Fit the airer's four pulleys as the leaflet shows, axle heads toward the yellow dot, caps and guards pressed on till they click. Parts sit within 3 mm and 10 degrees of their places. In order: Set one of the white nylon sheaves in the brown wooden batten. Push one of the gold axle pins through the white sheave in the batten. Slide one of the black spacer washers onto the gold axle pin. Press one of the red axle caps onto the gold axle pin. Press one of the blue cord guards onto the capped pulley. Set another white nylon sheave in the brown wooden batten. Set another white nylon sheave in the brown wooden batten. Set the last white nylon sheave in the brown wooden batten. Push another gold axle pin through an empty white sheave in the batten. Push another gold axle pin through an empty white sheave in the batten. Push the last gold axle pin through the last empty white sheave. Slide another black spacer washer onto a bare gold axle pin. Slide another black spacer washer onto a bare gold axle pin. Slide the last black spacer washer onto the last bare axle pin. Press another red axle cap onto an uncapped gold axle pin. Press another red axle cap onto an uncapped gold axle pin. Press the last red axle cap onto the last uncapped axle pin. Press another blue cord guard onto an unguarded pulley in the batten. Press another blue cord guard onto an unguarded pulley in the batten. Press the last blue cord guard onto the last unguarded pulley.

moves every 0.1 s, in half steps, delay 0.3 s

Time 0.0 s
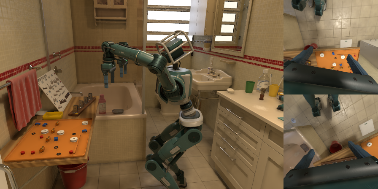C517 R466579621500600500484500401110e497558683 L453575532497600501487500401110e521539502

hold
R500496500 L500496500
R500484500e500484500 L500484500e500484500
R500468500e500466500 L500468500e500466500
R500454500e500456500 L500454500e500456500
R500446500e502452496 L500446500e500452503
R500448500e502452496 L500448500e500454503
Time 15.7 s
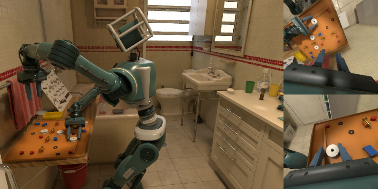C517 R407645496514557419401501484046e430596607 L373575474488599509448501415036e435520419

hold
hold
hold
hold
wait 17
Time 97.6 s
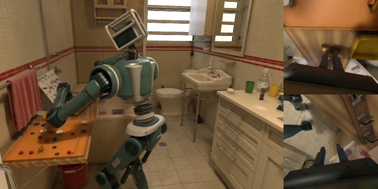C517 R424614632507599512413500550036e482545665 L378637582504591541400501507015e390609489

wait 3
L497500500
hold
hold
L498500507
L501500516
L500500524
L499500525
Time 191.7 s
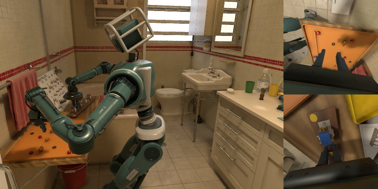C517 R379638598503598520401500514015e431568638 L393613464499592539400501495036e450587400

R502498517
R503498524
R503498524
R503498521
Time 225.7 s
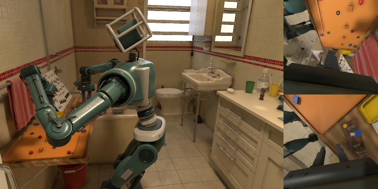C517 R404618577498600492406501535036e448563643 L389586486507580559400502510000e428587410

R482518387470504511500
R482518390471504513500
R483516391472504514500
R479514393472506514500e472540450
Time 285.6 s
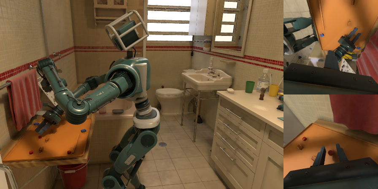C517 R354640504448557437423501564034e409593607 L393587503506590543401501510000e437577435

hold
hold
R500500500501500499474
hold
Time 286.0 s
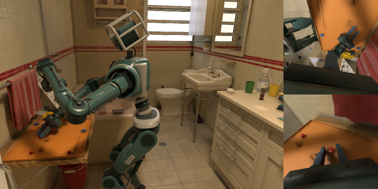C517 R356644504448557437423501564034e410596605 L393587503506590543401501510000e437577435

hold
hold
hold
hold
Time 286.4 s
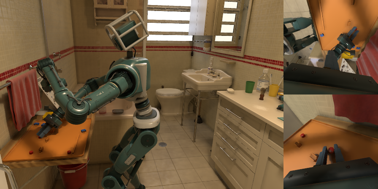C517 R356644504448558437423501564018e410595605 L393587503506590543401501510000e437577435

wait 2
R501484501
R504466507
R511448525501504499500e484474533
R519444542504512496500e483470544
R520458549509520492500
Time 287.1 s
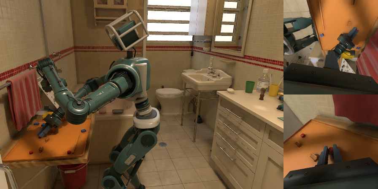C517 R356643504448558437423501564017e410595606 L393587503506590543401501510000e437577435

R516480550512528486500
R511492552514532485500
R511496552512534484500
R509496551512534484500
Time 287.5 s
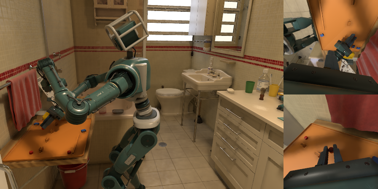C517 R359633511445561443429501570017e407590613 L393587504506590543401501510000e437577435

R509496551511532482500
R509494551511532482500
R510494550510532481500
R512494546508532482500
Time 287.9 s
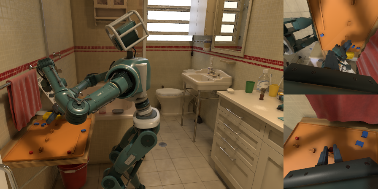C517 R362631522441572463447501585017e407588615 L393587503506590543401501510000e437577435

R512494546507534481500
R510494547505534479500
R509494549504532480500
R509494551504532480500
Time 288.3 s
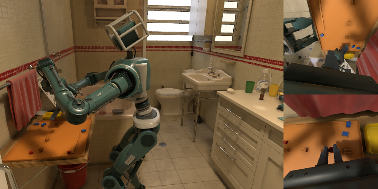C517 R365629533445581481469501595017e406587616 L393587503506590543401501510000e437577435

R510494550501532480500
R510496547501532480500
R512496546501532480500
R510494547498532480500
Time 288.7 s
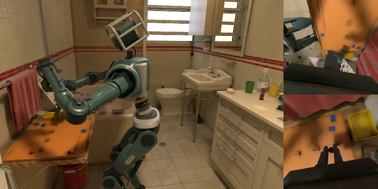C517 R367628543455589496493501600017e406586617 L393587503506590543401501510000e437577435

R509492549495532480500
R509492549495532480500
R512494549495532480500e501490531 L500500503
R512496549494532481500e499480538 L498506513
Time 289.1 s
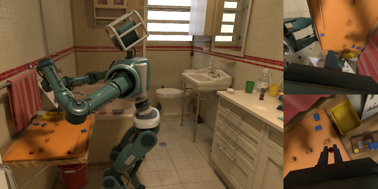C517 R370627553469595505517501598017e406586621 L393587503506590543401501510000e437577435

R510498550492532483500e500476545 L496512528
R510496547492532483500e505480547 L493518558
R510492547490532482500e509490546 L490522584
R512492549490532482500e513496547 L489526599
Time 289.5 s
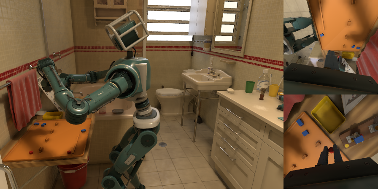C517 R372625563484598506540501592017e407585628 L393588504506590543401501510000e436577436

R512494549488532484500e514490552 L491528597
R512494549487532485500e518492556 L489532599
R512494549487532485500 L486534601
R510494550485532486500 L486536604
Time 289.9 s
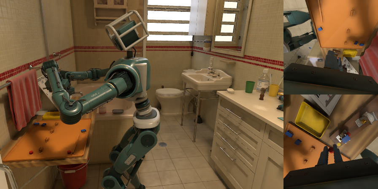C517 R374624573497600501561501579017e408582638 L391592520506590543401502510000e426581444

R510494550485532486500 L489536601
R511494552484532488500 L493534600
R511494552484532491500 L492534602
R513494550484532491500 L489534599
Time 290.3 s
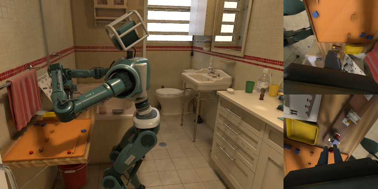C517 R377622584507599490578501562017e413582650 L388600542506590543401502510000e414586459

R514496549484530491500 L489534593
R512496549482532492500 L488534594
R509496549481532493500 L485534597
R509496546480532496500 L483532598
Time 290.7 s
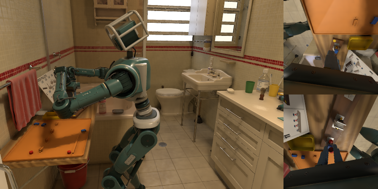C517 R379621594511597476591500542017e421584662 L386607564506590543401502510000e407589476

R509496546480532496500e557508543 L483532598
R509498549480532496500e561506542 L485536594
R510500553482530498500e568500543 L487542584
R510504550482530500500 L491540553
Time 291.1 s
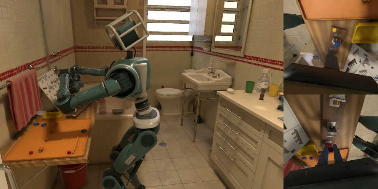C517 R381620604507592460598500519017e433585673 L383614584506590543401502510000e403591494

R509510543482528500500 L497534521
R506522527487520501500 L498520504
R501528513494510500500
R498518504 L500502500
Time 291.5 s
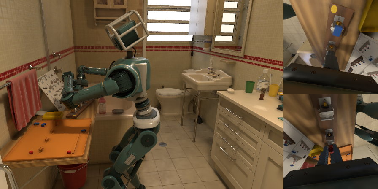C517 R383620615498585447600500496017e447585682 L381622602506590543401502511000e404591510

R499506501
hold
hold
hold
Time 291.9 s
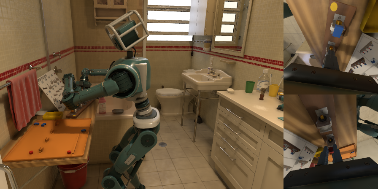C517 R384624619493582443599499486017e453585685 L381625602506590543401501510000e405593510

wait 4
R501510499 L497508500
R501520499 L497520500
R503534500 L499530499
R503542500501500501500 L501536499
R501542499 L500536500
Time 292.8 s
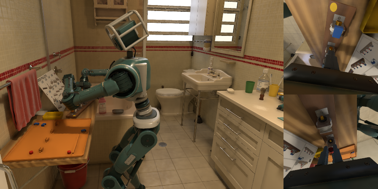C517 R384626619493582443599499486017e453585685 L381626602506590543401501510000e405593510

R499534496 L500532503
R500526497 L501522507
R501518499 L501510510
R501510499 L500502508
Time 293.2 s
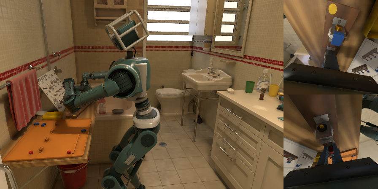C517 R384634618492582443599500486017e454588684 L381634602506590543401501510000e406596510

hold
hold
hold
hold
